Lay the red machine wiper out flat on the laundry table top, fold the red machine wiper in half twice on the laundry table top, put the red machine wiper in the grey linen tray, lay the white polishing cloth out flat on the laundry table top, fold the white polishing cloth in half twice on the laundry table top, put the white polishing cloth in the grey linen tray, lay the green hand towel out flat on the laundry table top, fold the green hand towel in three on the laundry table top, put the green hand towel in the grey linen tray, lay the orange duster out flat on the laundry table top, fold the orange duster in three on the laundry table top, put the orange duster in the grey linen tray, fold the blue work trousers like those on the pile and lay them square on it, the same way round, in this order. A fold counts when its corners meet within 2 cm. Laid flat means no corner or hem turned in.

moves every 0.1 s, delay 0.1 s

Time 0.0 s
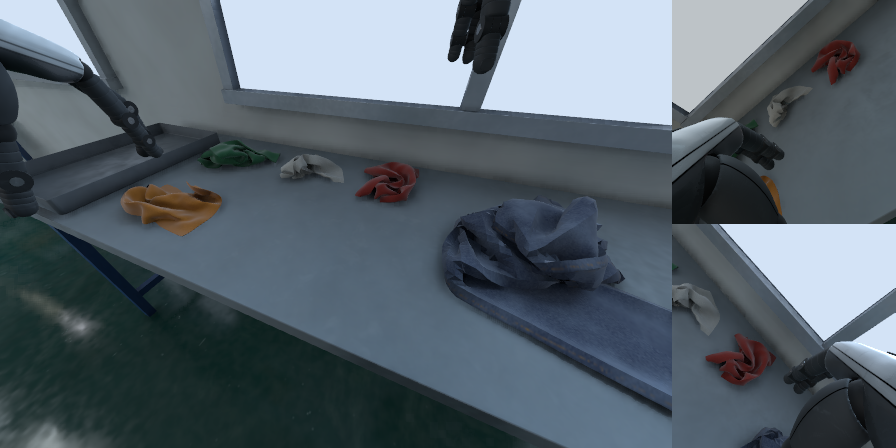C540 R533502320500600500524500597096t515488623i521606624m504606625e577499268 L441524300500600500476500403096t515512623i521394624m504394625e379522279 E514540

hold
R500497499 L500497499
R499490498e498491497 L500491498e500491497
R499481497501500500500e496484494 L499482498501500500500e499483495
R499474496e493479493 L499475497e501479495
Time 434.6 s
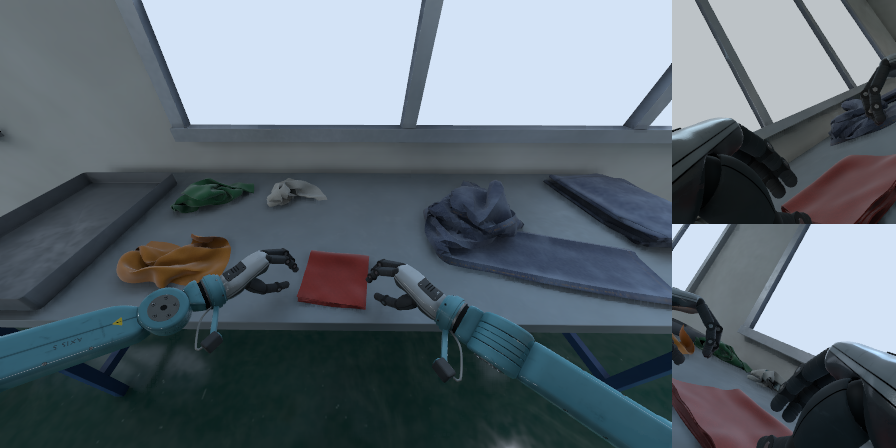C540 R522603321440571538466435568026t515527624i521567625m504567625e616589241 L472603328561572533457565438027t515474624i521432625m504432625e376565257 E500540

R505494498
hold
R500500500500499500500
hold
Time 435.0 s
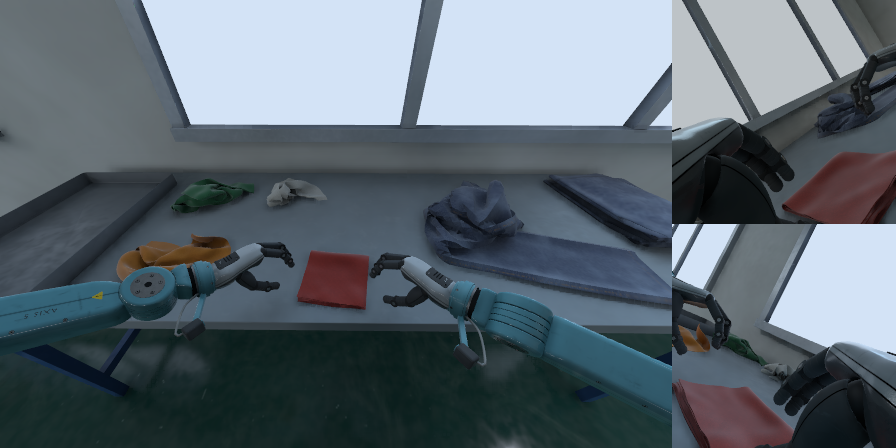C540 R524600319441575529459442570041t515518624i521575625m504575625e622579247 L469600327558577526450558436041t515481624i521425625m504425625e374555260 E500540

hold
hold
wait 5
R485502510500502499500t500502500i500499500m500499500 L517501505499496499500t501499500i500501500m500501500
R469504519499503498500t500504500e471526525 L535503510498492499500t501498500m500502500
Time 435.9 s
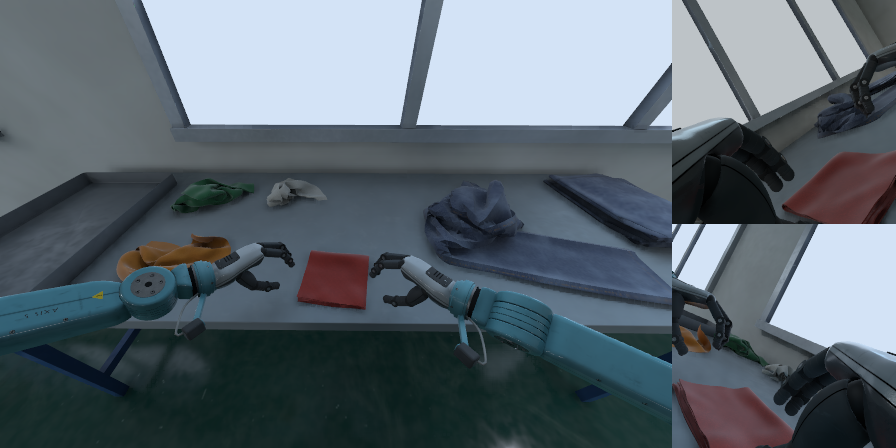C540 R524600319441575528459442570042t515518624i521575625m504575625e622578247 L470600327558577526450559436041t515481624i521425625m504425625e374555260 E500540

R463504524499504498500t500502500e464527531 L543505514497490500500t501496500m500501500
R467505523499504498500t500504500i500498500m500499500e465522527 L539508513497490500500t500492499i500503500m500502500
R479512513t500509498i500494499m500497499e475517512 L524515507498494500500t500499500i500500501m500501500
R492520504500501499500t499500500i500500501m500500501 L509521502t500502500i500501500
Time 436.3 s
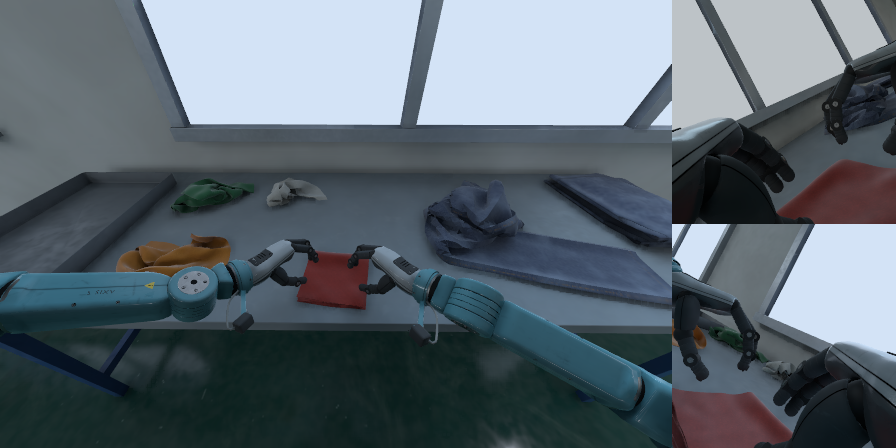C540 R511602328444577530461444573037t516521624i521573625m504574625e608588258 L485601332555578530459556428035t515477624i521427625m504427625e385553276 E500540

R500518499i500501501m500500501 L501517500500499500500
R501510498 L500510498
R501504491 L500504489
R501502482 L500502478
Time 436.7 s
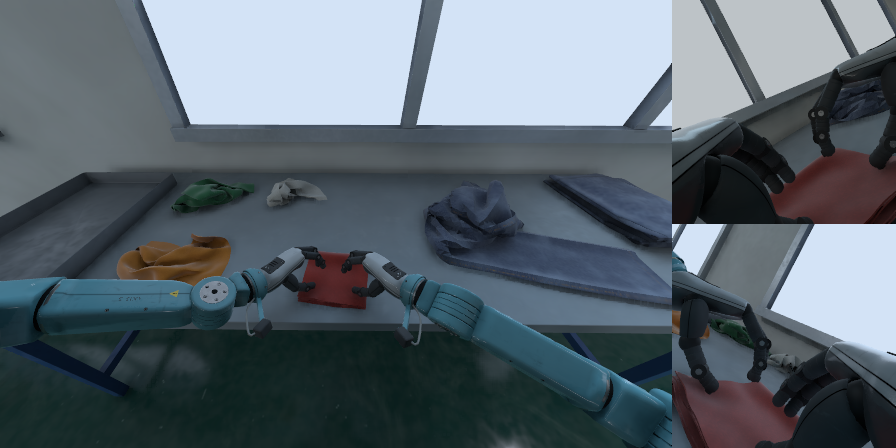C540 R509608329445578531461444573035t515522624i521573626m504573626e606593256 L487608332555578531461556427034t516477624i521428625m504427625e388558277 E500540

R502501477t500498501 L501501472t499503501
R503500477 L501500471t499504501
R503500477t500497501 L501501471t499505501
R502501478 L502502473
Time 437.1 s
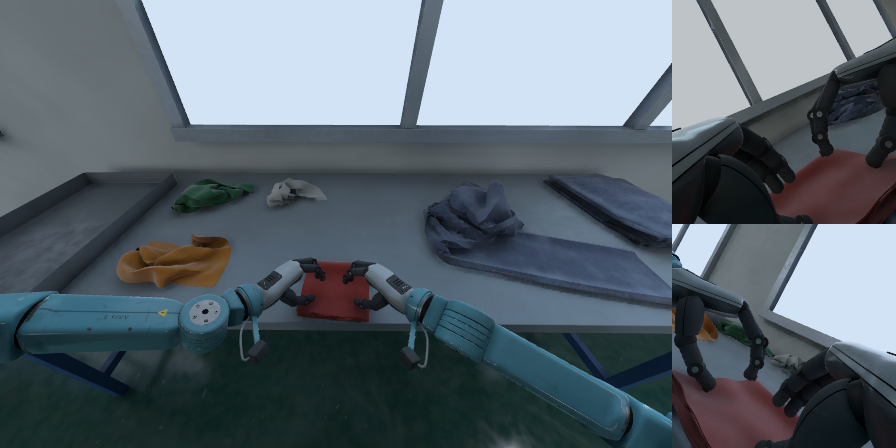C540 R510608321445578531461444573035t515523624i521573626m504573626e607594251 L488608322555578531461556427034t515476624i521428625m504427625e385559275 E500540

R501501486t500496501 L501502482t499506501
R501500495t500495500i500501500m500501500 L500501492t499508501i500498500m500499500
R502497498503500502500t500494500 L499497496503500498500
R503493496507501504500t499494500 L499493495507499497500t499510500i500498500m500498500
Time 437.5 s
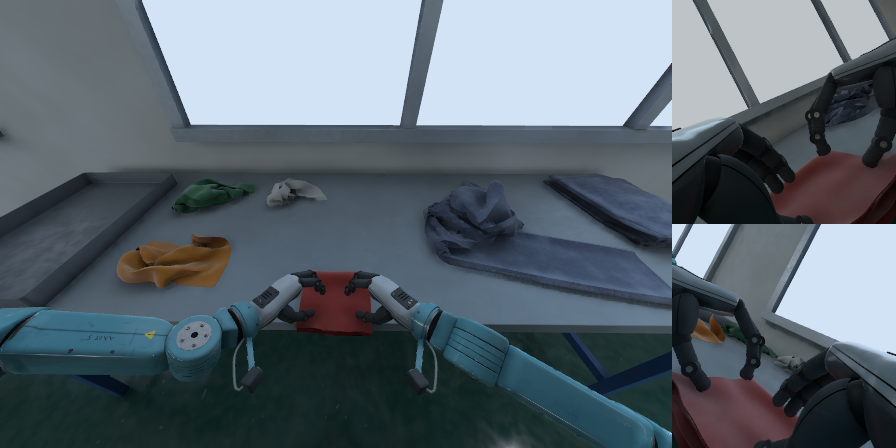C540 R511608315445578531461444573036t516522625i521573626m504573626e609595246 L488608315555578531461556427034t515477624i521427625m504427625e384561272 E500540

R503489495509501504500t499494500i500502500m500501500 L498490493509499496500t499509500m500498500e496506492
R502489493509501504500t499498500i500502500m500502500 L498490492509499495500t499507500i500498500m500497500
R502495483510502505500t500498500i500505500m500505500 L498495483510498495500t500502500i500495500m500495500
R502501472512504506500t500501500i500503500m500503500 L498501473512496495500t501499500
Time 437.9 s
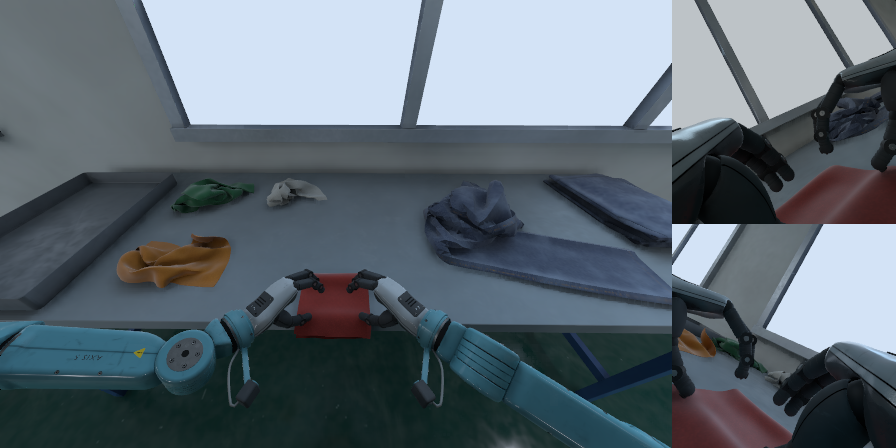C540 R512604313442571540465434567044t515516625i521575626m504575626e609597239 L487604313558571540465566433047t514487625i521425625m504425625e382564269 E500540

R502504467513505506500t500495500i500507500m500507500 L497504467513496495500t501502500i500494500m500494500
R503507470514505505500t500499500i500502500m500502500 L496507468514496494500t501501500i500497500m500497500
R503518479514505505500t500494500i500506500m500506500 L497518478514495494500t500505500i500494500m500494500e509527488
R502528489513506504500t500495500 L499528489513494495500m500496500e516528495
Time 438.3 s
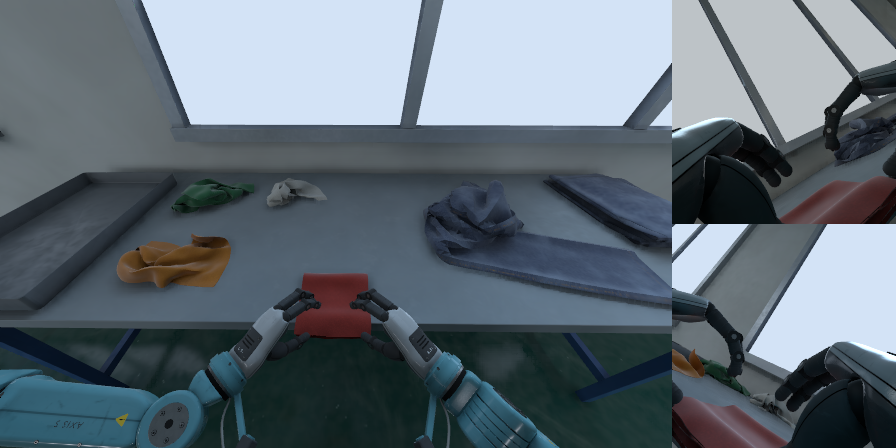C540 R513605301439557555475420555053t515513625i521581626m504581626e600603212 L486605301560558555474579445054t515488625i521419625m504418625e382574261 E500540

R501523495508504503500 L500522496508496497500
hold
R500501500500500500500
hold
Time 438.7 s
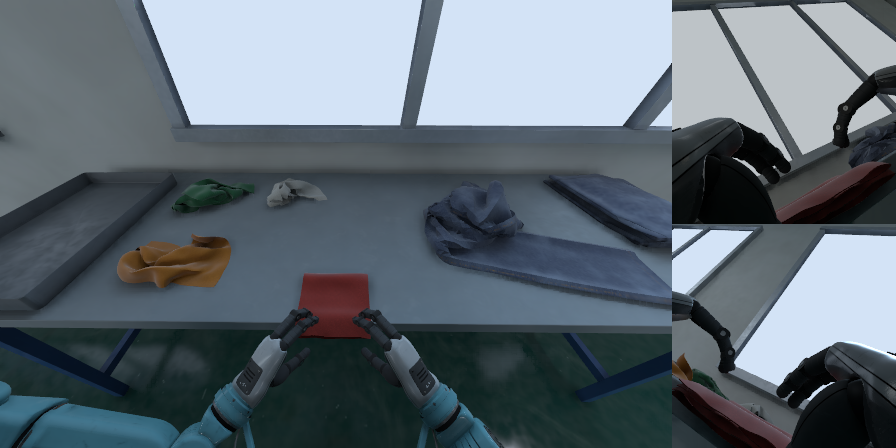C540 R513612298440547565481413546061t515509625i521585626m504585626e586606197 L486613299559547565482587454062t515492625i521415625m504415625e386582259 E500540

L500500500
R499502505t500498500i500502500m500502500 L500502505t500501500i500499500m500499500
R497506514 L499506515
R496507519 L499507520
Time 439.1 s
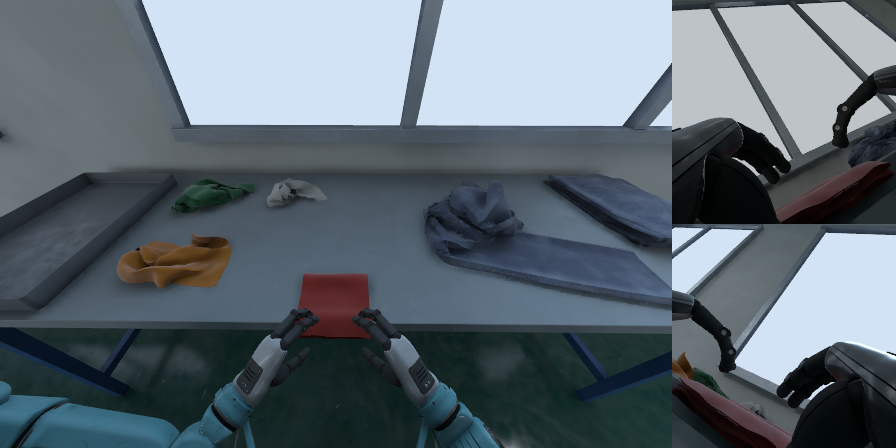C540 R513613300440548565481413546063t515508625i521586626m504586626e585607200 L486613300559548565481587454063t515492625i521414625m504414625e387582260 E500540

R498504516 L499504518
R500501512 L500500513
R500499511 L500499511
R499496509i500501500 L500497508t500499500i500502500
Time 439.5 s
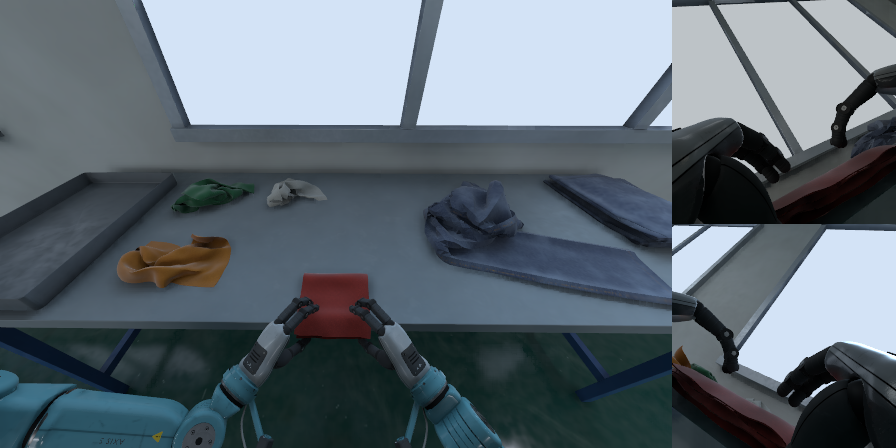C540 R512615307440547565481413546065t515507625i521586626m504587626e585609206 L485615307559547565481587454064t515493625i521414625m504414625e387581262 E500540

R500492504t500506500i500497500m500497500 L499493503t501494500i500505500m500502500
R500489500t500501500i500499500m500498500 L499489499t500499500i500503500
R500488498t500503500i500497500m500495500 L500488498t500496500i500504500m500505500
R501489498t500503500i500492500m500495500 L500489498t500496500i500505500m500505500e497494502
